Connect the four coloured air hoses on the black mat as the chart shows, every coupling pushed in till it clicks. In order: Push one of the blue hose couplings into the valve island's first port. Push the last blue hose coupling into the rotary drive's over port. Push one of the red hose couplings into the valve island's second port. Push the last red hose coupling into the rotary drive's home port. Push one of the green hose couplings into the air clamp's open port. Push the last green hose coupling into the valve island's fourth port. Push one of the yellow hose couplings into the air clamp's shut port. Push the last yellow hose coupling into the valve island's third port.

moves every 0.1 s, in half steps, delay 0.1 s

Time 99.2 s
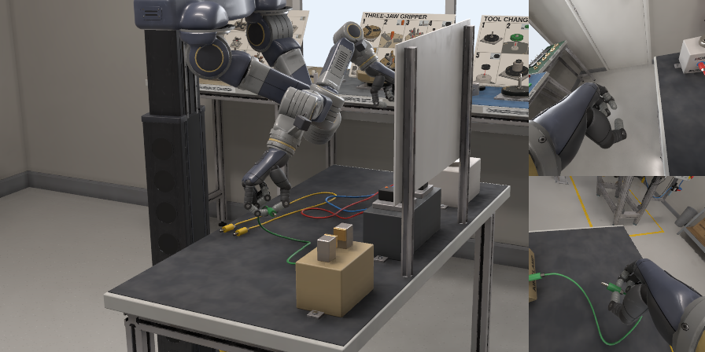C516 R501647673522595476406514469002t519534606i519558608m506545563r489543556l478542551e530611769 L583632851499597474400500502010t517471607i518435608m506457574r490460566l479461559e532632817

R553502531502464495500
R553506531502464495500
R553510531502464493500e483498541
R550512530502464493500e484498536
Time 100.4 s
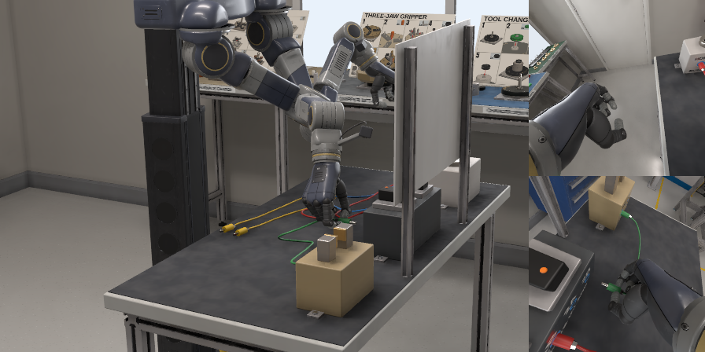C516 R537660687534594507449525418002t519534605i519558608m506545563r490543556l478542551e522614785 L583632851499597474400500502010t517471607i518435608m506457574r490460566l479461559e532632817

R510500494
R500498500t500506498
hold
hold
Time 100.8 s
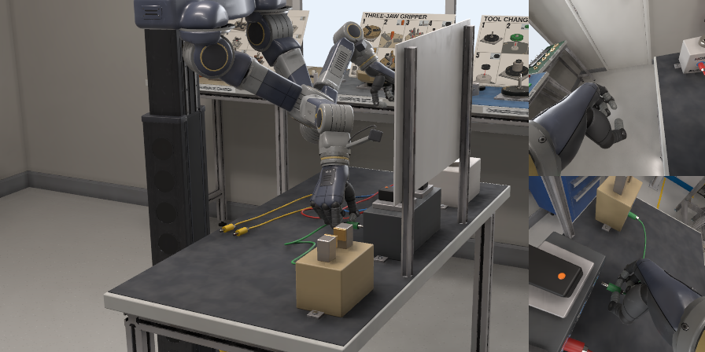C516 R540660686534594507449525418002t518534606i519558608m506545563r490543556l478542551e524614782 L583632851499597474400500502010t517471607i518435608m506457574r490460566l479461559e532632817

hold
hold
R497500499
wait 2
R498500501
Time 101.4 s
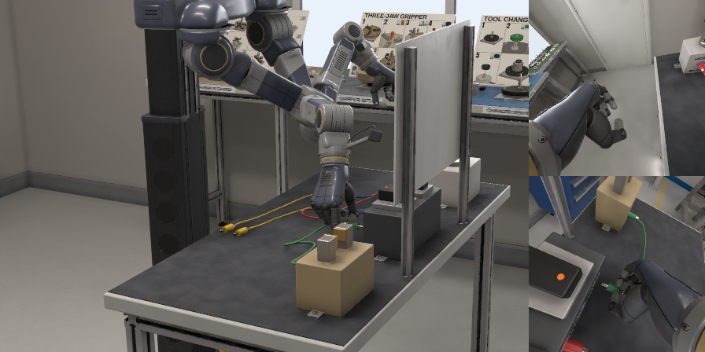C516 R540660686534594507449525418002t518534606i519558608m506545563r490543556l478542551e524614781 L583632851499597474400500502010t517471607i518435608m506457574r490460566l479461559e532632817

hold
R500500500
R505500496499504503500
R510500492499506503500
R512500491500504500500
R510500494
